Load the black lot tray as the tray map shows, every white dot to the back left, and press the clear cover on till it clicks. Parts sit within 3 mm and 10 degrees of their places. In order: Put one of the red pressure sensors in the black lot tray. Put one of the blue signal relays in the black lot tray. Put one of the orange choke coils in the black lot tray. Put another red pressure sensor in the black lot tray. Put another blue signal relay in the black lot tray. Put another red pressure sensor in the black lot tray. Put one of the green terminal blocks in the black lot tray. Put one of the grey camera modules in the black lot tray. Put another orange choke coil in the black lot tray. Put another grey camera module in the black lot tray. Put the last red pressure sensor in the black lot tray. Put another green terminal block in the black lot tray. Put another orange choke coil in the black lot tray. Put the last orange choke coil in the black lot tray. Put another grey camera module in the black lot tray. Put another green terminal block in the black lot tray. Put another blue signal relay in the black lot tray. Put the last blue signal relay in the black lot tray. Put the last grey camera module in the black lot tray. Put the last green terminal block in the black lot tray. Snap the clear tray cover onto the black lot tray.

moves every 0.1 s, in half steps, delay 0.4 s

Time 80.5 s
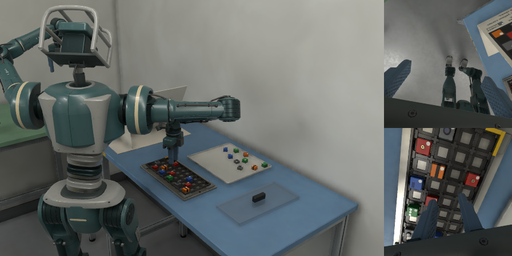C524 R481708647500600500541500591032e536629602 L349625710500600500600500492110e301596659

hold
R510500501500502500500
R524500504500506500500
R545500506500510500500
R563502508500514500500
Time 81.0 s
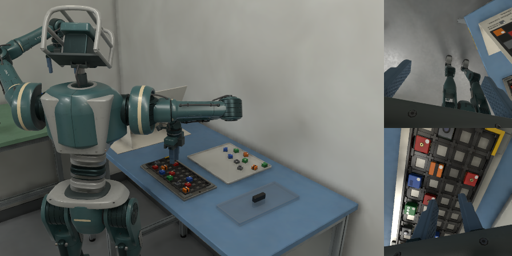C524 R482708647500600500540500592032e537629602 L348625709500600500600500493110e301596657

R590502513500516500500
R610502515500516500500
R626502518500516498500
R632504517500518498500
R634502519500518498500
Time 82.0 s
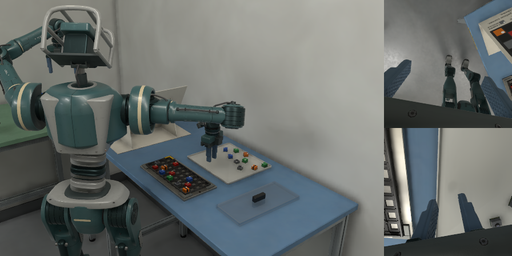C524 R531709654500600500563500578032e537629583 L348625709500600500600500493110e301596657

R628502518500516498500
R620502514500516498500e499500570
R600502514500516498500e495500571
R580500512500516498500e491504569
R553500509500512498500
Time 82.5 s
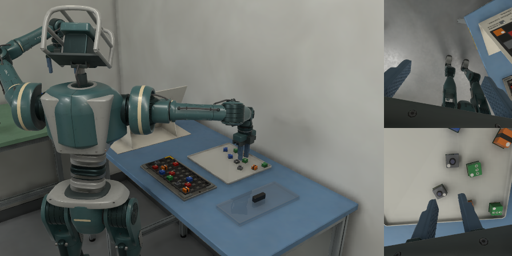C524 R567709658499600500574501567032e538629594 L348625709500600500600500493110e301596657

R533500507500508498500
R514502503
hold
R500500500
hold
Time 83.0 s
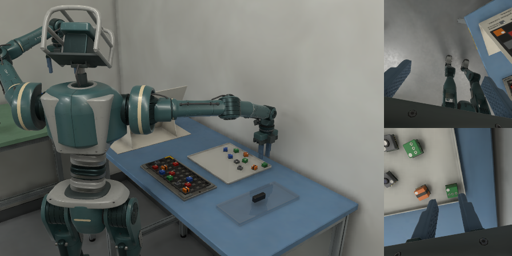C524 R585709660499600500582501557032e536631610 L348625709500600500600500493110e301596657

R500504502
R500524502
R498544504
R498542502
R500528502
R502516500
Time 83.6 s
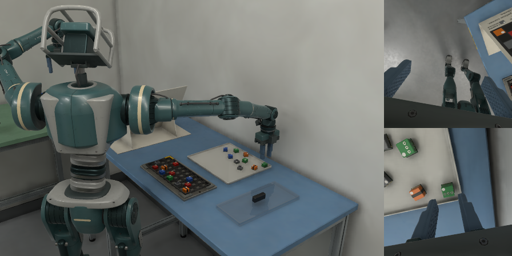C524 R586711661500600500582500557032e535632611 L348625709500600500600500493110e301596657

R500512500500500500484
hold
hold
hold
R500496500
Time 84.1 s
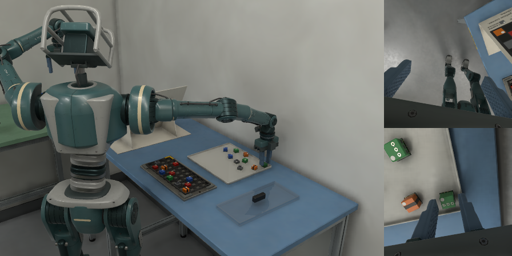C524 R586719661500600500582500557028e534636615 L348625709500600500600500493110e301596657

R500480500
R498462498
R487458493500510500500
R473464487500522500500
R449476475500538500500
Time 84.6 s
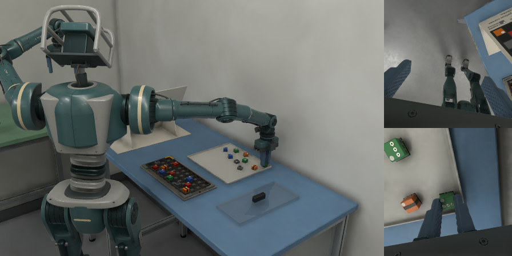C524 R586717661500600500582500557020e534635614 L348625709500600500600500493110e301596657

R426486463500552500500
R405494451502558500500
R388496443502560502500
R380498439500560504500e486510395
R375502438498560504500e481514403
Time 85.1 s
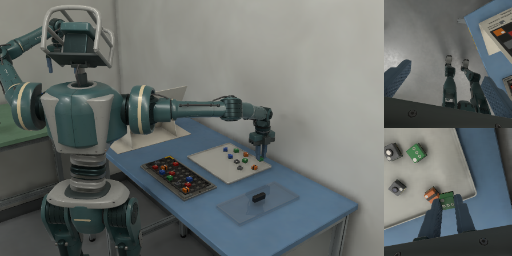C524 R576709656501600500594499534020e538629596 L348625709500600500600500493110e301596657

R373504436500562502500e478510416
R375502436500562502500e475504424
R375502436498562502500e475500432
R377502438498562504500e474500442
R392502442498560504500e475504452
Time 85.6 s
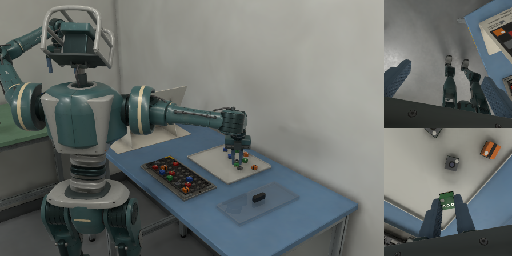C524 R545709640501600501598499479020e534631569 L348625709500600500600500493110e301596657

R409502453498558502500
R434504464498548502500
R460504478498532502500
R481514490498518502500
R494524497
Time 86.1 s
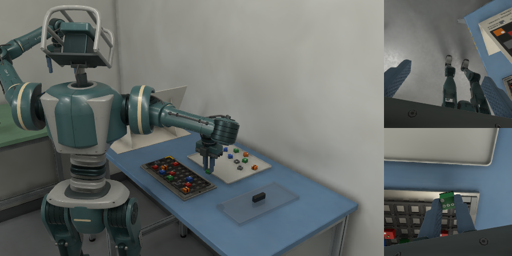C524 R515710625501600500572500430020e527632554 L348625709500600500600500493110e301596657

R500520500
hold
hold
hold
R500510500
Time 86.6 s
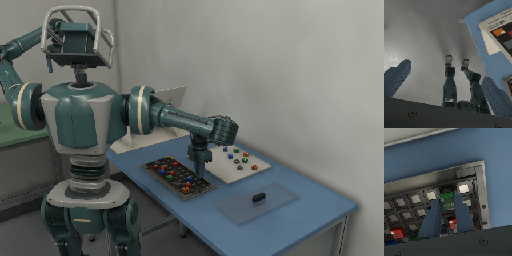C524 R510713622500600500559500420020e527631554 L348625709500600500600500493110e301596657

R500520500500498500500
R500518500
R500512500e500508502
R500508500e500506498
R500504500502500500514
R500500500500500500509
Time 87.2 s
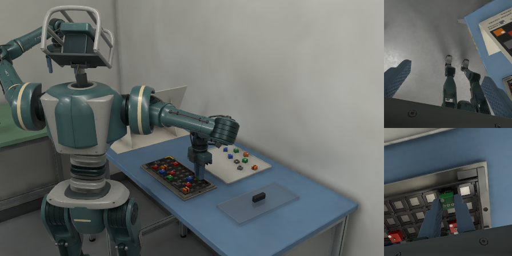C524 R510716622500600499560500420020e528631556 L348625709500600500600500493110e301596657

hold
hold
hold
R500486500
R502474502500498500503
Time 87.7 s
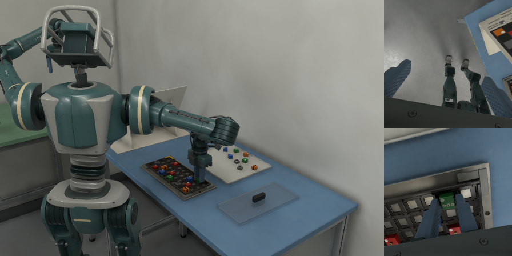C524 R510717622500600500560500420029e528632556 L348625709500600500600500493110e301596657

R513474507500484500500
R528482515500468500500
R555490529500446500500e510496515
R580496540500430500500e515500527
R602498552502422498500e520498540
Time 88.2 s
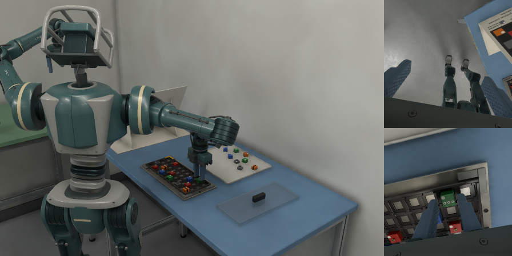C524 R510714622500600500562500421032e528631554 L348625709500600500600500493110e301596657

R612500557502420498500e523496552
R616502559500420498500e524498562
R618504561500418498500e525498574
R618506561500418500500e522496580
R616508559500420500500e517498587
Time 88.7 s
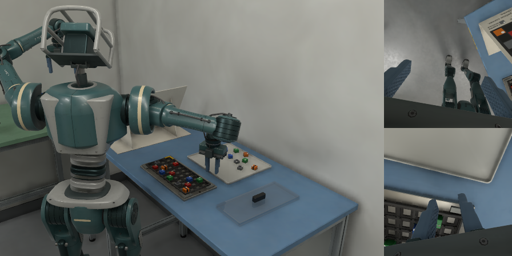C524 R530712632500600500595500467032e532630563 L348625709500600500600500493110e301596657

R606508556502420498500
R591512547500422498500
R565514532500436498500
R542516518500454498500
R521510508500476498500
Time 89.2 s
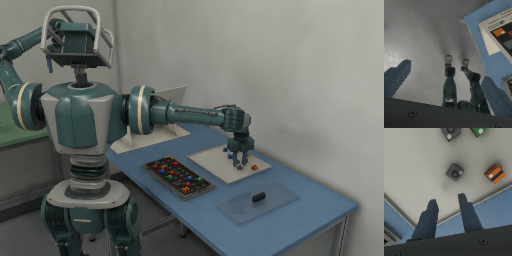C524 R560713648499600500592501540032e537629585 L348625709500600500600500493110e301596657

R506504501
hold
hold
R502514498
R502524498
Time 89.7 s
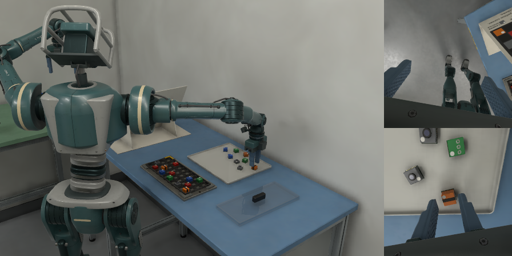C524 R573716655499600500567501575032e538629597 L348625709500600500600500493110e301596657

R502524500
R502514500500500500484
R500506500
R500502498
hold
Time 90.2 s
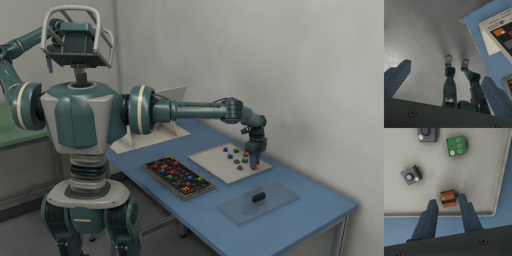C524 R573719655500600500567500574032e537630598 L348625709500600500600500493110e301596657

R500498500
R500480500
R498462500502502500500
R486456497502514500500
R467462491500532500500
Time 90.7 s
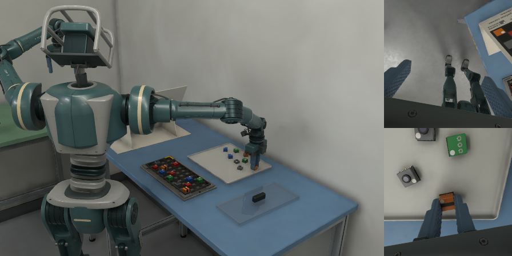C524 R573720655500600500567500574020e537630599 L348625709500600500600500493110e301596657

R438476484500554500500
R409488475500572500500
R384494469500578502500e489510431
R370496464500580502500
R366500463500582502500
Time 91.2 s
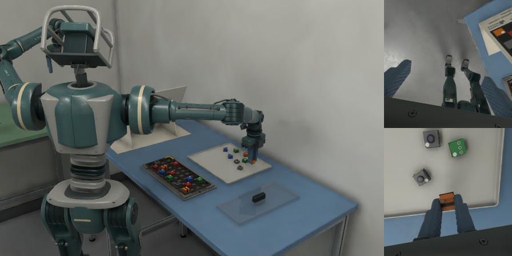C524 R566711653500600500582500557020e538629588 L348625709500600500600500493110e301596657

R366502461498582502500
R364504461498580504500e491504473
R366506461500580504500e494504478
R376504464500582502500e497504494
R392506468498578502500
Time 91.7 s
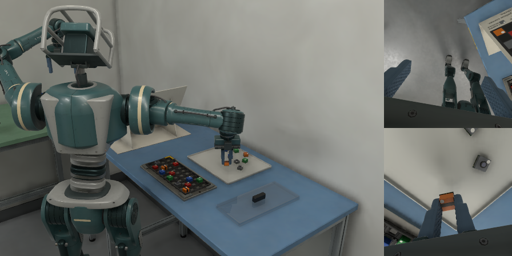C524 R533710643501600500599499487020e535630572 L348625709500600500600500493110e301596657

R424506479498564502500
R454510486498546502500
R479518492500524502500
R494526497
R500518500500502500500e505492514
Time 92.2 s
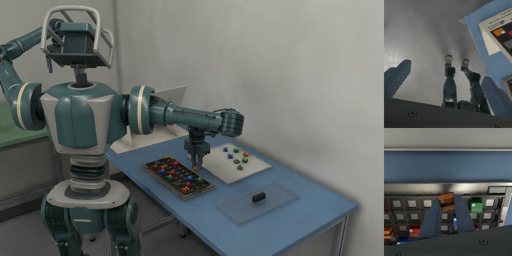C524 R504712635501600500568500427020e535631572 L348625709500600500600500493110e301596657

hold
hold
hold
R500504500500498500500
R498510502
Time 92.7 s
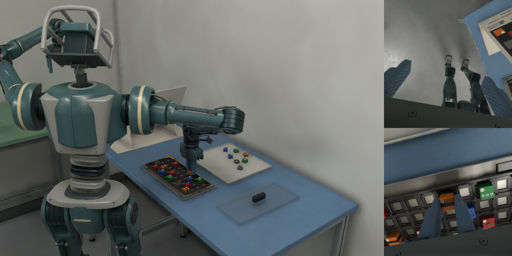C524 R501716634500600500560500420020e536630575 L348625709500600500600500493110e301596657

R498512502500498500500
R500510500
R500508500
R500504500500500500515
R500502500500500500509
hold
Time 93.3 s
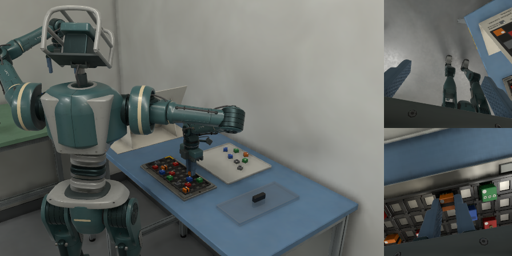C524 R501718634500600500561500420020e536630577 L348625709500600500600500493110e301596657

hold
R500496500
R500482500
R502466502500502500503
R509468509500514500500
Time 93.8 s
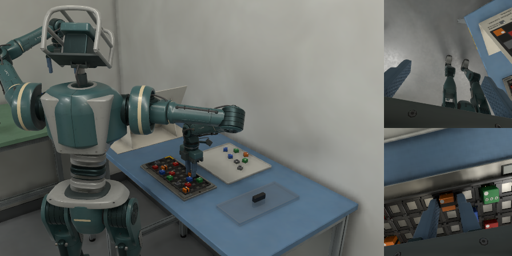C524 R501718634500600500561500421029e536630577 L348625709500600500600500493110e301596657

R522482518498530500500
R546492536498552500500
R565496552500572500500
R585498568500580500500
R600500581500582498500
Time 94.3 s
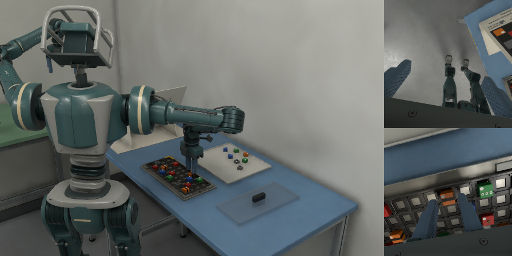C524 R502713635500600500555500416032e536630574 L348625709500600500600500493110e301596657

R607500586500582498500
R609502586500582498500
R609504586500582498500
R609506584500582498500
R606506582500582498500e491494597
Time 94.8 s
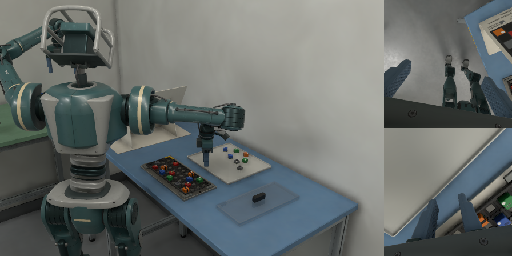C524 R523712652500600500490500401032e537629586 L348625709500600500600500493110e301596657

R602508580500580498500e482498606
R594508573500578498500e472508603
R580510560500578496500e468522600
R556512543500562496500
R535514525502544498500
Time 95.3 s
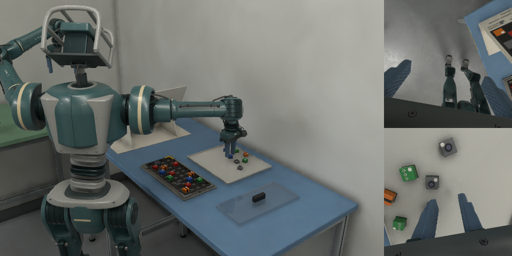C524 R551712675499600500423499436032e536629611 L348625709500600500600500493110e301596657

R517512510502522498500
hold
hold
R500500500500500500500
hold
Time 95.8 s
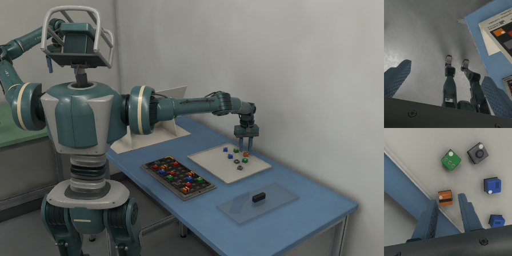C524 R567715687499600500401499487032e529634628 L348625709500600500600500493110e301596657

hold
R498510500
R498516500
R498518502
R500512502500498500484
R500506500
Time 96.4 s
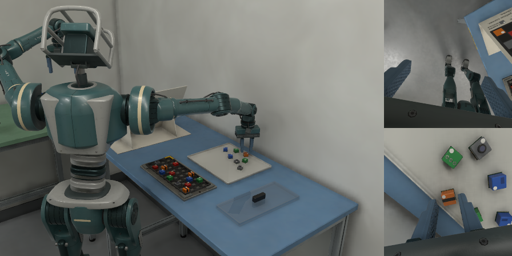C524 R567716687500600500401500488032e528635629 L348625709500600500600500493110e301596657

R500502500500500500500
hold
hold
hold
R500498500
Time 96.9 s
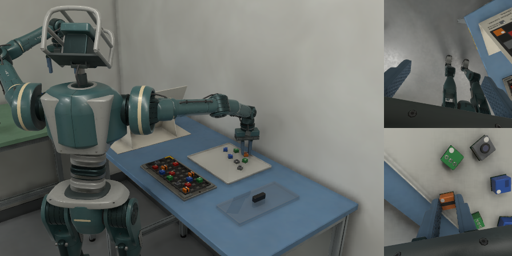C524 R567719688500600500401500487020e528636630 L348625709500600500600500493110e301596657

R500480500
R500462498500498500500
R492460497500492500500
R479468494500480500500
R459478488498462500500
R440486482498448500500
R417492476500440502500
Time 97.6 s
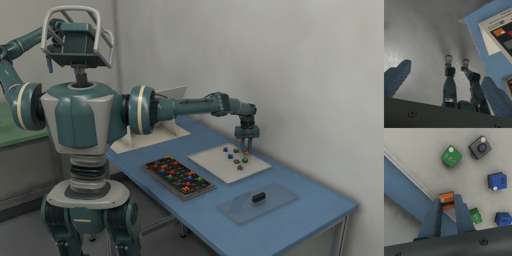C524 R567714687500600500401500486020e530632627 L348625709500600500600500493110e301596657

R399494470500436502500
R384496467500434502500
R378498466498434502500
R376500464498434502500
R376502462498434502500e504498483
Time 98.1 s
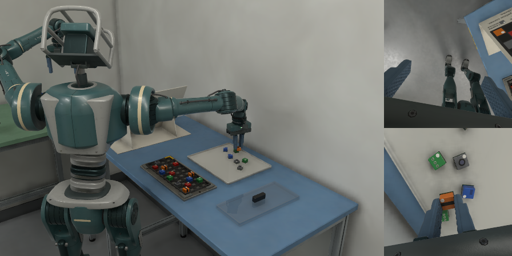C524 R551709683500600500416500446020e535627613 L348625709500600500600500493110e301596657

R376504462500436502500e504496496
R376502464500436502500e501498508
R376502464498434502500e498500520
R378502464498434502500e493498533
R384502465500436502500e490496543
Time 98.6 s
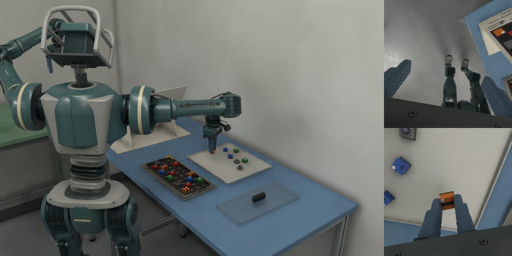C524 R519709674501600500462500407020e537627606 L348625709500600500600500493110e301596657

R392500466500436502500e483494550
R411500473500436500500
R430500479500442500500
R452502485498458502500
R473506491500472502500
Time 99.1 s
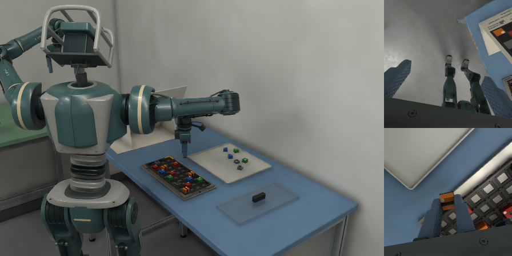C524 R487710664500600500522500402020e534626615 L348625709500600500600500493110e301596657

R488514497500486502500
R496522498
R500516500
hold
R500500500
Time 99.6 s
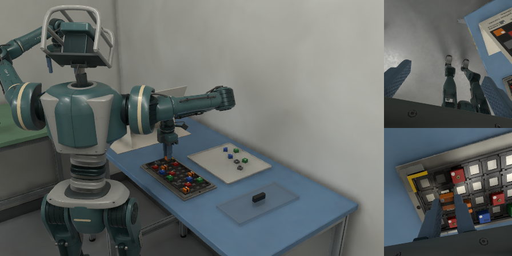C524 R473711660500600500560500420020e531627624 L348625709500600500600500493110e301596657

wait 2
R498504504
R495508507
R496512504
R498512500
R500512498
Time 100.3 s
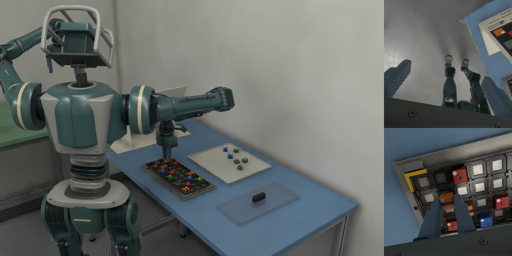C524 R472713660500600500560500420020e531628624 L348625709500600500600500493110e301596657

R500510500
hold
R500504500500500500514
R500502500500500500509
hold
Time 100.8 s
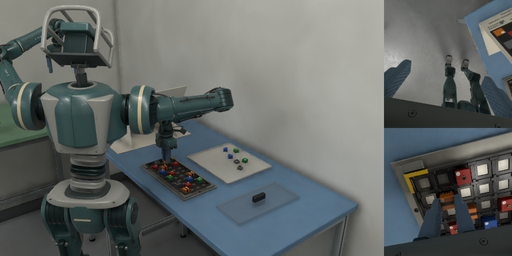C524 R472717661500600500560500420020e530629626 L348625709500600500600500493110e301596657

hold
R500498500
R500486500e500486502
R502474500500500500503e503484494
R512474503
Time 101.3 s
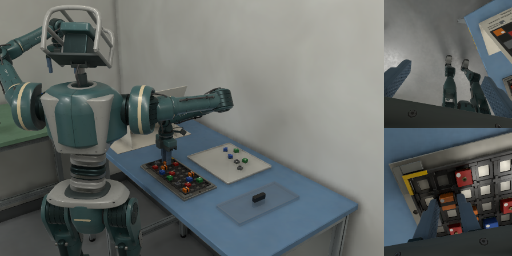C524 R472717661500600500560500420029e530629626 L348625709500600500600500493110e301596657

R528482503
R553490507500502500500
R579496510
R606498514500502498500
R622500514
